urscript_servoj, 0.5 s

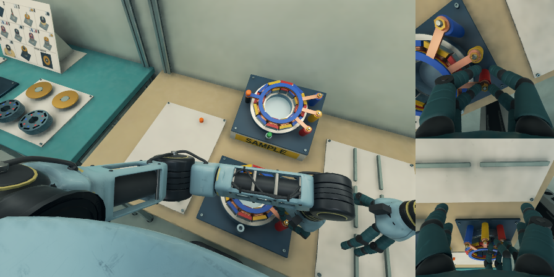R joints 81 86 -106 123 -92 60 36, 351 -291 987, 0 26 -97, -100 1 0, 112, tips 19 -66 132, 19 66 131, -19 66 131, -19 -66 131. L joints 39 -10 -76 88 33 -102 142, 311 -147 968, 7 -4 -100, -51 -86 0, 11, tips 19 14 130, 19 -13 130, -19 -13 131, -19 13 131. Torso joints 843. Base. Camera 118 24 1530, 51 21 -83, 38 -93 0
servoj([1.4071, 1.4938, -1.8513, 2.1503, -1.6135, 1.0501, 0.6215]) # right
rq_move(0) # right
set_thumb([0.019, -0.066, 0.132]) # right
set_index([0.019, 0.066, 0.131]) # right
set_middle([-0.019, 0.066, 0.131]) # right
set_ring([-0.019, -0.066, 0.131]) # right
servoj([0.6850, -0.1797, -1.3184, 1.5334, 0.5730, -1.7843, 2.4833]) # left
rq_move(231) # left
set_thumb([0.019, 0.014, 0.130]) # left
set_index([0.019, -0.013, 0.130]) # left
set_middle([-0.019, -0.013, 0.131]) # left
set_ring([-0.019, 0.013, 0.131]) # left
set_torso([0.843])
set_base([0.000, 0.000, 0.0000])

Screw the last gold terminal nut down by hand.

set_index([0.019, 0.066, 0.132]) # right
set_middle([-0.019, 0.066, 0.132]) # right
set_ring([-0.019, -0.067, 0.131]) # right
servoj([0.6954, -0.1768, -1.3272, 1.5322, 0.5900, -1.7744, 2.4270]) # left
rq_move(249) # left
set_thumb([0.019, 0.011, 0.130]) # left
set_index([0.019, -0.009, 0.129]) # left
set_middle([-0.019, -0.007, 0.129]) # left
set_ring([-0.019, 0.009, 0.129]) # left
set_base([0.000, 0.000, 0.0001])
